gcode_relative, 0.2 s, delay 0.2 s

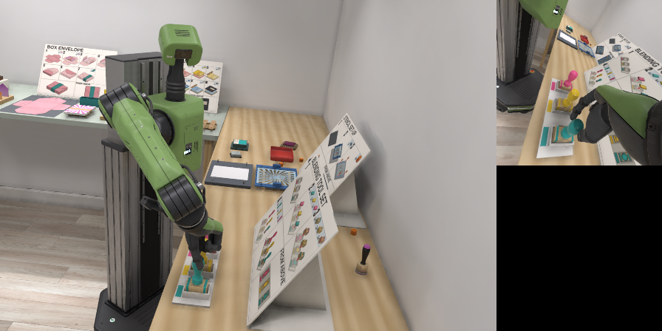R 494 -388 100, 1 -4 -100, -9 99 -4, 3, tips 1 33 124, 29 58 125, 7 44 72, -10 41 64. Base. Camera 990 -1017 675, -49 78 -39, 82 56 10

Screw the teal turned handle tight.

G91 G1 X0.0 Y0.0 Z0.0 A0.0 B0.0 C0.0 S0.0
M100 (thumb) 3.5 0.2 -1.2
M100 (index) -2.5 1.5 -0.2
